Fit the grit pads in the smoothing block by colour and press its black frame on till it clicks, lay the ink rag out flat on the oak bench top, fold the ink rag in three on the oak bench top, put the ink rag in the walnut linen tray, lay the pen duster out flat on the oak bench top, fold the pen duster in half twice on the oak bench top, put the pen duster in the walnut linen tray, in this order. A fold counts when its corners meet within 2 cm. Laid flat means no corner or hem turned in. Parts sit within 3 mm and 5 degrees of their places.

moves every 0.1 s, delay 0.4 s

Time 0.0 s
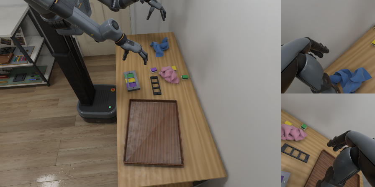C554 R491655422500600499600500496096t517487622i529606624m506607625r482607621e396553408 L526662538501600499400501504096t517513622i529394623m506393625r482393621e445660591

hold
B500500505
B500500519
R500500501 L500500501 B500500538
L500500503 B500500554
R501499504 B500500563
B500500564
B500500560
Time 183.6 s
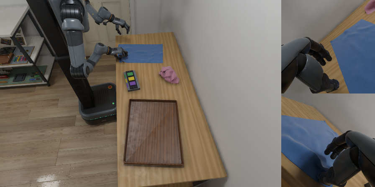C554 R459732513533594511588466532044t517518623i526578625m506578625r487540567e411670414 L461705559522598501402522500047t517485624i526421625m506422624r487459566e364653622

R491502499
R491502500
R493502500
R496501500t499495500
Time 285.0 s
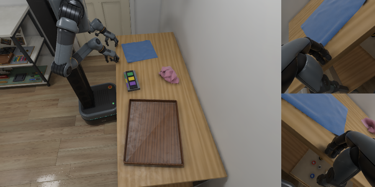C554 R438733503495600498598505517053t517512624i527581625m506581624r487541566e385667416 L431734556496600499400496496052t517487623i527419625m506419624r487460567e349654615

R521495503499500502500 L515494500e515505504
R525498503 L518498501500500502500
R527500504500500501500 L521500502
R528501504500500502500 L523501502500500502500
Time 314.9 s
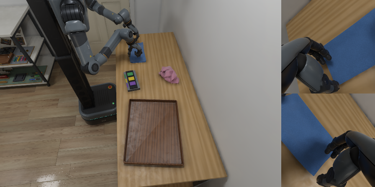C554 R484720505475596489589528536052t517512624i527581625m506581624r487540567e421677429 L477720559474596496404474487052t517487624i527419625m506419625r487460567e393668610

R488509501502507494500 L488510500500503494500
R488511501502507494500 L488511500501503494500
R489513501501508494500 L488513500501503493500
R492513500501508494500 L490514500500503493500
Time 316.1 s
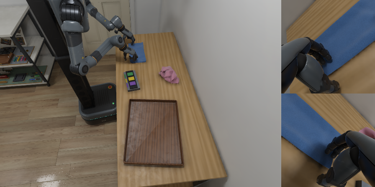C554 R476731505490599498598511517052t517512624i527581625m506581624r487540567e405678428 L469732559491600499401491496052t517487624i527419625m506419625r487460567e378668611

R499502500m500501501 L498503500
R496502500i500501500 L496503500m500498501
R494502500i500501499 L493503500
R490503499500500500500i500500499e496498496 L489503499
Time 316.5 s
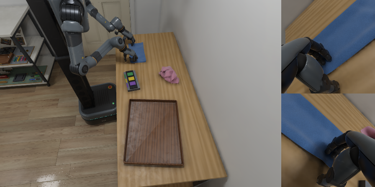C554 R476733505490599498598510517052t517512624i527581625m506580624r487540567e405678428 L469734559491600499400491496051t517487624i527419625m506420624r487460567e378668611

R486503498 L485503499500500501500i500501500
R483502498 L482503499
R481503498 L481503499500500500500
R480503498500500500500 L480504499
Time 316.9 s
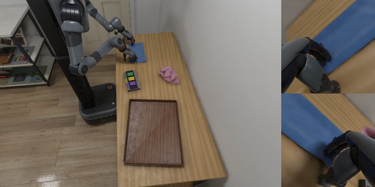C554 R475733505490600498598510517053t517512624i527582625m506581625r487540567e404678428 L468734559492600499400492496053t517487624i527418625m506418624r487460567e377668611

R480503497 L479504498i500501500m500501501
R479503497 L479504498500499501500i500502500
R479503497 L478504498
R479503498500500500500 L478504499500500501500
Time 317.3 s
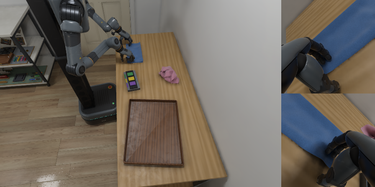C554 R469733505491600498598509517053t517512624i527581624m506582625r487540567e400676426 L462734558493600499400493496053t517487624i527418625m506418624r487460567e371667612

R479503498m500499500e489493494 L479504499
R479503498 L479504499500500501500m500501500
R479503497 L479504498m500502500e486492502
R479503497500500500500 L478504498500500501500
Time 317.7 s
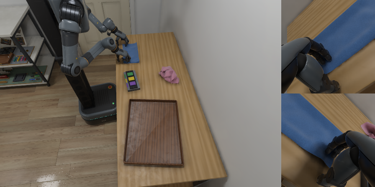C554 R460733504493600498598508517053t517512624i527581624m506582625r487540567e393674423 L454734557494600499400494496052t517487624i527419625m506418625r487460567e364665612

R480503497i500500501m500499501 L478503498500500500500
R480503497 L479503499
R479503497 L480503499i500499500m500501501
R481503498499500500500i500499500 L482503500i500499500
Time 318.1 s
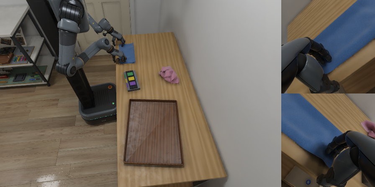C554 R452734503494600498598507517053t517512624i527581624m506581624r487540567e388671421 L446734556495600499400495496052t517487624i527420625m506419624r487460567e358662612

R484503498e494495495 L484503500
R488503498500500501500 L487503500
R491503498 L490504500500500501500
R494503499m500498501 L494504500
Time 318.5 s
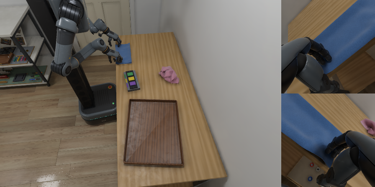C554 R444734502495600499598505517053t517512624i527582625m506582625r487540567e383667419 L437734555496600500400496496052t517487624i527420625m506419624r487460567e351659612

Rm500498500
hold
hold
R499502499
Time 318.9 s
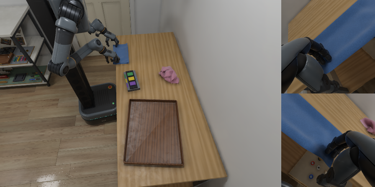C554 R439734501496600499598504517053t517512624i527581625m506582625r487540567e381665417 L432734555497600500400497496052t517487624i527419625m506419625r487460567e347656612

Ri500499499
L498503500500499501500m500501500
R499501499500500500500 L498502500500499500500
R499500499500500497500 L498501501500500498500
R498500500500500494500i500501501m500500501 L498500501500500495500m500501500
R498499500501500491500 L498499500501500491500e490496497
